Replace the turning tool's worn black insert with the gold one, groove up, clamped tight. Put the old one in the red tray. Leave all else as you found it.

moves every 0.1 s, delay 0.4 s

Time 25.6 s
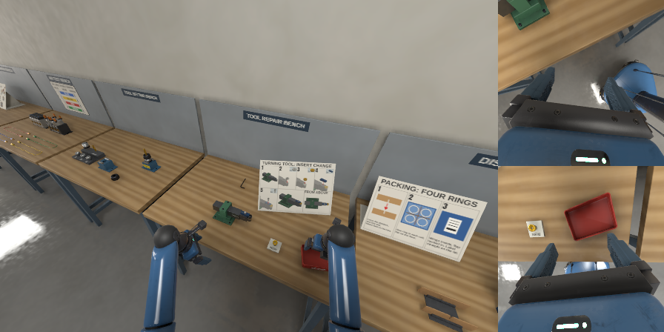C538 R574689346501595530595508470094e561658253 L456689346530590531551512415094e448659252

hold
L493499501504506504500
L482498504511515511500
L471497506517523519500
L463497508519528525500
L460496508518531530500
L460496508517532533500
L460496508514531535500
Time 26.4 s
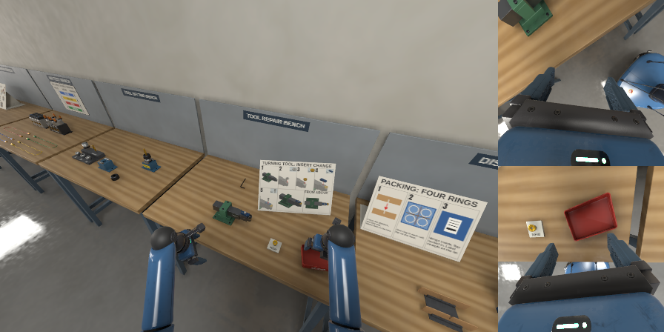C538 R574689346501595530595508470094e561658253 L448688348523589539529532410094e448659249

L460495508511530536500
L461495507508529538500
L461496507506528539500
L464496507503526537500
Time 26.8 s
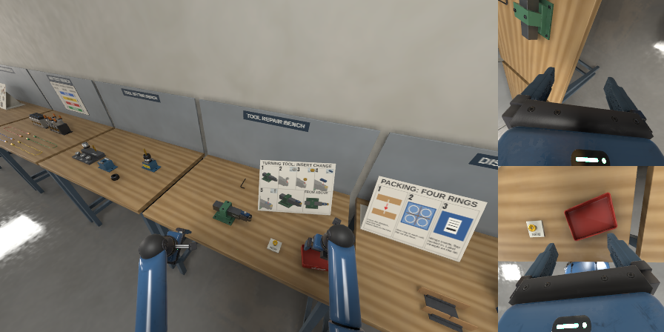C538 R574689346501595530595508470094e561658253 L431686351503584554466552422094e448660245

L468496505501522534500
L479497503500514524500
L492499501500506510500
L499499501500501502500
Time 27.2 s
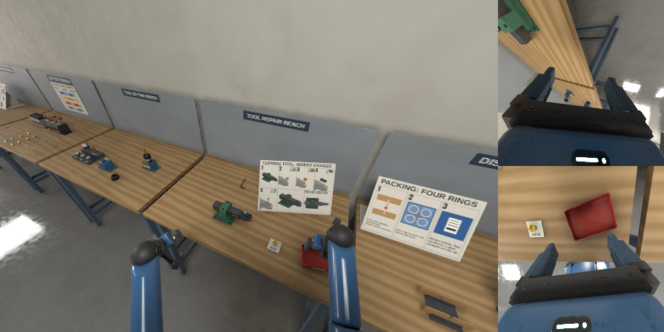C538 R574689346501595530595508470094e561658253 L414685354483575564415522452094e449660243

hold
hold
hold
hold
